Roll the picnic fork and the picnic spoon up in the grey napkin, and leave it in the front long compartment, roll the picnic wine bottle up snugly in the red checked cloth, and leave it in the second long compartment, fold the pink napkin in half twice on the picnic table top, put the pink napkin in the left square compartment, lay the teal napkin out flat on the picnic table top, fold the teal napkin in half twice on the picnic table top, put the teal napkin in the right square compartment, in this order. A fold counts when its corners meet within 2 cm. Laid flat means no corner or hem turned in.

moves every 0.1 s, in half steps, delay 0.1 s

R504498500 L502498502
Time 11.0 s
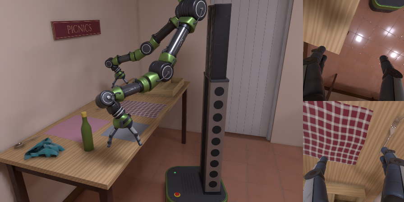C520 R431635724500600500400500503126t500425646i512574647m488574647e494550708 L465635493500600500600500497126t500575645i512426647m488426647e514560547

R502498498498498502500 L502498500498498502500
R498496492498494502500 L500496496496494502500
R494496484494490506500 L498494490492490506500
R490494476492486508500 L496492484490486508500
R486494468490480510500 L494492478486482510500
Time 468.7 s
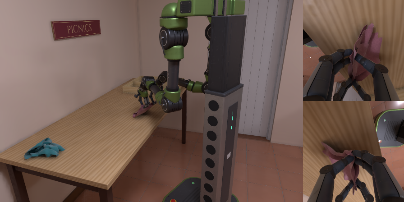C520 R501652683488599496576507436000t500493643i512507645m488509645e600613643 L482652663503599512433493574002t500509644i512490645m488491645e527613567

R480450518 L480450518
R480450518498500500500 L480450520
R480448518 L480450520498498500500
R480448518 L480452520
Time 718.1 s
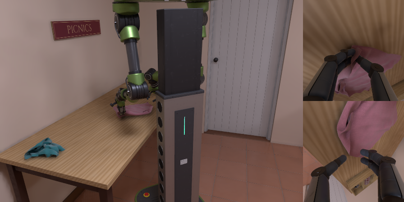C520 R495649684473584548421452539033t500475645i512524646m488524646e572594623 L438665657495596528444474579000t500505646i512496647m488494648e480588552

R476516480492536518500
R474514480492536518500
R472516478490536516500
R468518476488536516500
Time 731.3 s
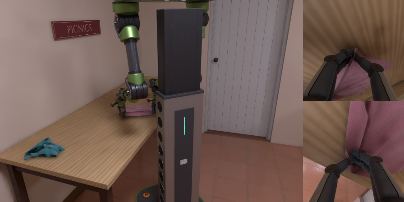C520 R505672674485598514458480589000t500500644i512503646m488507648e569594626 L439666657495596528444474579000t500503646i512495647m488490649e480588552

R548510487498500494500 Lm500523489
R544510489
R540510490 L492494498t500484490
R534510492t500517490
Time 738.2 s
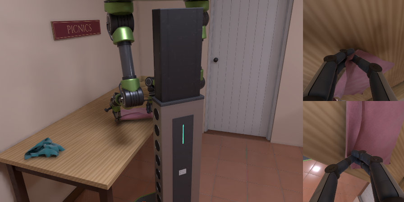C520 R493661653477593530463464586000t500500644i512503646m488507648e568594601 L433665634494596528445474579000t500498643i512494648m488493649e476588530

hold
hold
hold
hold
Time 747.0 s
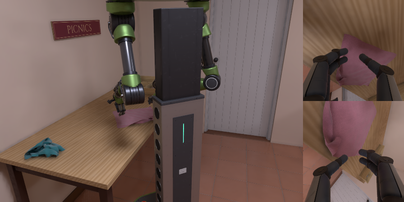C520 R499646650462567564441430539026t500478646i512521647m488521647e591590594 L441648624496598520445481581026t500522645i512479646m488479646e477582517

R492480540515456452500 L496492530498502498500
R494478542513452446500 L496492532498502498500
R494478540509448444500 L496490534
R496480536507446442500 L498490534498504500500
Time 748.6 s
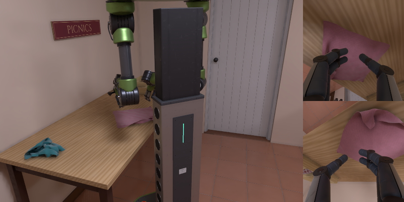C520 R495639668488594531445519419026t500478645i512521647m488521647e571594600 L439643647499599515450487586026t500522645i512479646m488479646e469591540

R506506504486430464500 L496490534498504500500
R504506504484428470500 L498488534498504500500
R500504504484430478500 L498490532
R496502504484434486500 L498492528498502498500
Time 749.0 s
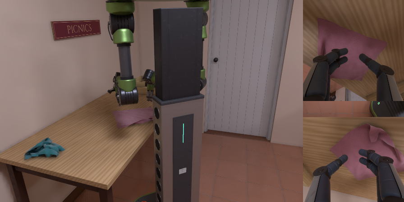C520 R496641668496598518485517403026t500478645i512521647m488521647e571593600 L438641653500599513451489587026t500522645i512479646m488479646e467593547

R492498504488442494500 L498492526
R488496506490450500500 L498492520
R488494504494460504500 L500494516498502500500
R490494504496470506500 L500496510
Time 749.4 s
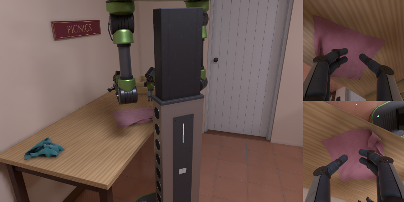C520 R494641669494599510516511402026t500478645i512521647m488521647e572593599 L438640657501599512452490587026t500522645i512479646m488479646e466593551

R494496500498482504500 L500496506
hold
hold
hold
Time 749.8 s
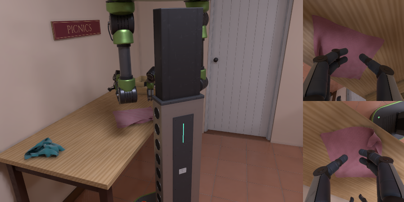C520 R493640670491599508523510403026t500478645i512521647m488521647e572593598 L438640658501599512452490587026t500522645i512479646m488479646e466593553

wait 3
R502498498 L502498498
hold
hold
R502506498 L502506496
R502514498498498498500 L502514496498502500500
R500528498 L502528496496504500500
R500538500496500496500 L502536496496506500500
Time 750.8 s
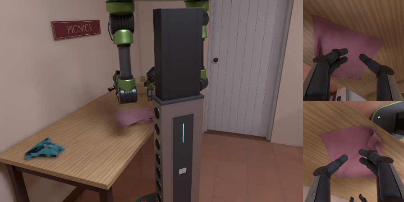C520 R493642669492599508524509403026t500478645i512521647m488521647e572593598 L438641658501599511453491588026t500522645i512479646m488479646e466593552

R500546502496500496500 L502546496494506500500
R500552502494500494500 L504554496494506500500
R502556500494498494500 L504558496492508502500
R502560500494498494500 L504560496492508502500
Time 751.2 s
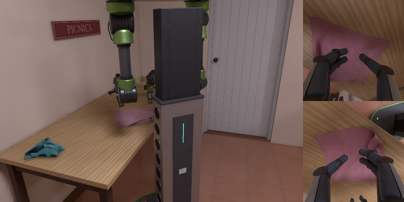C520 R493650670495600505524506403026t500478645i512521647m488521647e570594600 L438649657501600507456494590026t500522645i512479646m488479646e466593554

R502560500496500494500 L500560498492508502500
R500560500496500494500 L500560498492508500500
R498560500496500494500 L500560500494506500500
R500558498496500496500 L500560498494506500500
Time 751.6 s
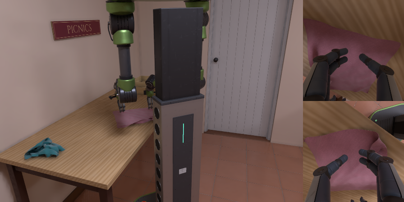C520 R493660670498600502525502403026t500478645i512521647m488521647e567594602 L438660657500600502460498592026t500522645i512479646m488479646e465594557

R500554498 L500556498
R502548498 L502550500
R502540498 L502538498
R502530498 L502528498
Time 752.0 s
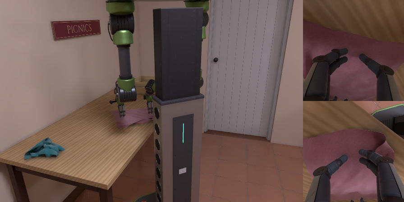C520 R493669670500600500525500403026t500478645i512521647m488521647e565594603 L438669657500600500462500593026t500522645i512479646m488479646e464594559

L500516498
hold
hold
R500500498
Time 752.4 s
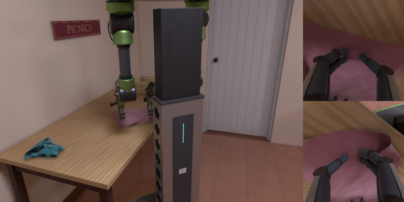C520 R493672670500600500525500403026t500478645i512521647m488521647e565594603 L438672657500600500462500593026t500522645i512479646m488479646e464594560

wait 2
L502500498
R502502498 L502502498
R502504498 L502504498
R502506498 L502506500
R500506498 L502506500
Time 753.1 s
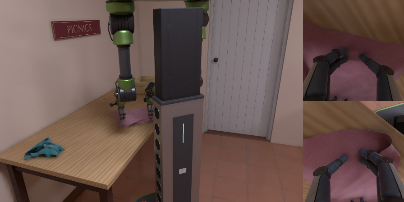C520 R493673670499600500525500403026t500478645i512521647m488521647e565594603 L438673657500600500462500593026t500522645i512479646m488479646e464594560

R500506498 L502506500
L500506498
R502506500m500501500
Lt500501501i500500501
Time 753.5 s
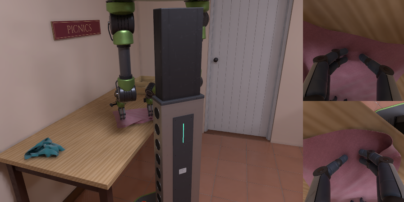C520 R493673670499600500525501403026t500478645i512521646m488521646e565594604 L438673657500600501462499593026t500522645i512479646m488479646e464594560

hold
Lm500500501
hold
Rt500504500i500497500m500497500 Lt500497500i500504500m500504500
Ri500496500m500496500 Lt500495500i500505500m500505500
R502504498t500504500 L500504498i500505500m500505500
Rt500504500i500496500m500496500 Lt500495500i500505500m500505500
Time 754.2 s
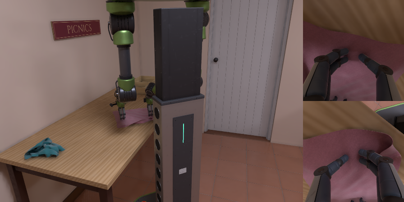C520 R493673670499600500525501403021t500481645i512519646m488519646e565594604 L438673657500600501462499593020t500519645i512482646m488482647e464594560

Rt500504500i500496500m500496500 Lt500495500i500505500m500505500
Rt500504500m500496500 Lt500495500i500505500m500505500
Rt500504500i500496500m500496500 Lt500495500i500505500m500505500
Rt500504500i500496500m500496500 Lt500495500i500505500m500505500
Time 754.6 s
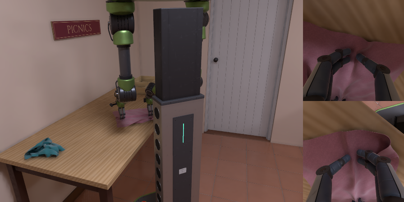C520 R493673670499600500525501403014t500485645i512516646m488515646e565594604 L438673657500600501462499593010t500514645i512487647m488487647e464594560

Rt500504500i500496500m500495500 Lt500495500i500505500m500505500
Rt500504500i500495500m500495500 Lt500495500i500505500m500506500
R502504500t500504500m500495500 Lt500500499i500505500m500506500
Rt500504500i500495500m500495500 Lt500501500i500505500m500507499
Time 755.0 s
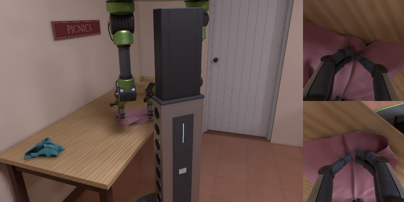C520 R493673670499600500525500403007t500488645i512513647m488511647e565594604 L438673657500600501462499593002t500510646i512492647m488490647e464594560

Rt500505500i500495500m500495500 Li500506500m500507499
Rt500504500i500495500m500495500 Li500506499m500502499
Rt500505500i500495500m500495500 Lt500498499i500502499m500502499
Rt500505500i500495500m500494500 Lt500494498i500505498m500505498
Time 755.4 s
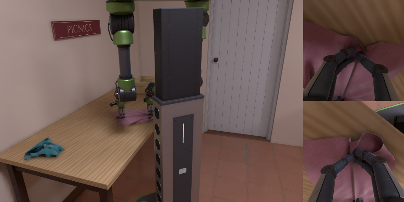C520 R493673670499600500525501403000t500492646i512508647m488507647e565594604 L438673657500600501462500593000t500512646i512495647m488494647e464594560

R502504498t500501500i500495500m500499500 Lt500491497i500507497m500507497
Ri500494500m500499499 L502504498m500507497
Rt500504498i500498499m500496498
Rt500507497i500497498m500493498 Lt500493497
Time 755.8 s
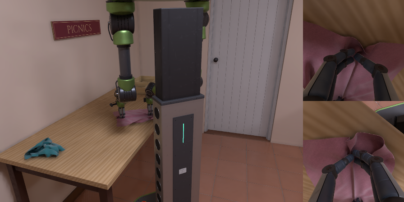C520 R493673670499600500525501403000t500492646i512504647m488507647e565594604 L438673657500600501462500593000t500510645i512495647m488495647e464594560

Rt500511496i500495497m500491497
hold
Rt500510496
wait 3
R504498498t500511495i500493497m500490496 L500500498t500493497i500508496m500507497
R504492498t500512494i500492496m500489495 L500494496t500491497i500509496m500508497
R502482498t500512494m500489495 L500484496t500491496
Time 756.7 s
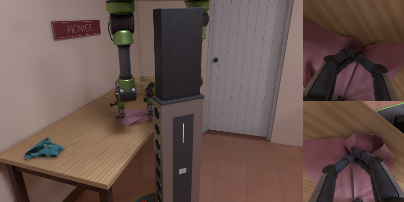C520 R493672670499600500525501403000t500494646i512504647m488506647e565594603 L439672657500600500462500593000t500509644i512495647m488495646e464594560

R502472498 L500476498m500508497
R502462498498500498500 L498464498
R502456498 L498456498
R502448500 L500450498m500508496
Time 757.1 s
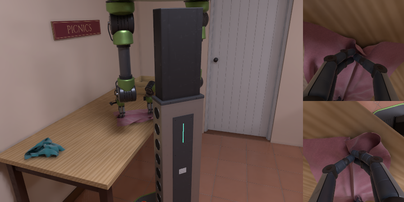C520 R493668670500600500525500403000t500495645i512502646m488506647e566594603 L438668657500600500462500593000t500508644i512496647m488496647e465594558

R504442500 L500446498
R504436500 L500440498
R504432500502500500500 L500436500
R504426502 L502434502502498502500
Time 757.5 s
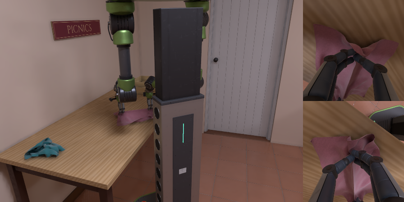C520 R493658670500600499525499403000t500495645i512502646m488506647e567594602 L438659657500600501462500593000t500508644i512496647m488496646e465594557

R504424504504498500500 L502432502
R504422506 L502430504502498502500
R504424508504498502500 L502428504502498502500
R504428512 L502430508504498502500
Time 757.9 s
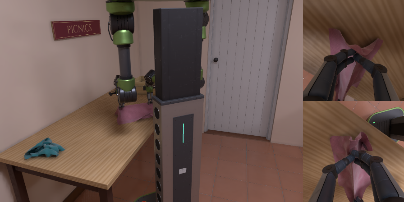C520 R493646671500600501526501403000t500495645i512502646m488506647e567594602 L439648658500600502462498592000t500508644i512496647m488496646e465594556

R504432516504500502500 L502434510
R502440518504500502500 L502438510
R500448520504498500500 L502444510502498502500
R500456526504496500500 L502448514504498502500
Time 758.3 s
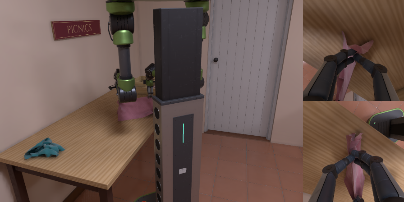C520 R494635674498600503526504403000t500495645i512502646m488506647e566594602 L439637660499600504461496592000t500508644i512496647m488496646e465594558

R500460536504496500500 L504454518
R503462550504496502500 L504458530504498502500
R501464562504496502500 L504460542504498502500
R501470570504496502500 L503464554504498502500
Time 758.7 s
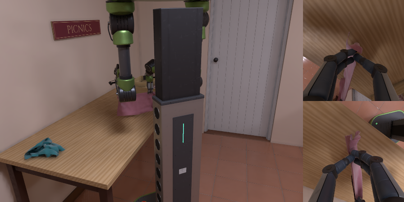C520 R494628680498600505528506404000t500495645i512502646m488506647e563594606 L440630663498600506460494592000t500508644i512496647m488496646e464594562

R499476576506496502500 L503466562504498502500
R499482576 L503472566506498502500
R497486576506496502500 L503476568
R497490572 L501484566506500502500
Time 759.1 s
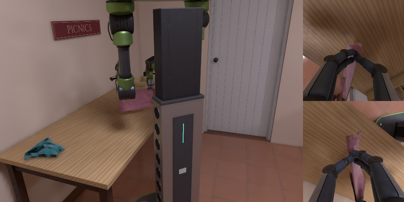C520 R493625692497600507530508405000t500495645i512502646m488506647e557593612 L440625674497600508460491591000t500508644i512496647m488496646e462593572

R497494570506496500500 L499490562
R495496566 L499496560504500502500
R495500564504496502500 L497498558504498502500
R495498558504496502500 L497498554
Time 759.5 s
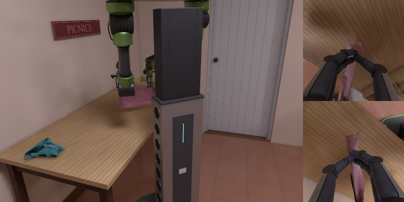C520 R492624704497599510532510406000t500495645i512502646m488506647e553591618 L440624684496599510460489591000t500508644i512496647m488496646e461591581

R495496552 L497498546504500502500
R497496544504498502500 L496498538
R496496536 L496498532504500502500
R498498528504498500500 L496498526
